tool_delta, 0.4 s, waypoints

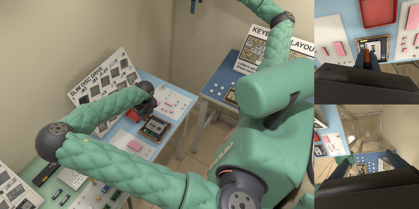R 215 753 1288, 0 100 0, 44 0 90, 110. L -52 1077 782, 0 100 0, 81 0 59, 15. Camera 1978, 0 78 63, 100 0 0

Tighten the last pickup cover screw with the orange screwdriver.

R500500500 L500499502500500589493
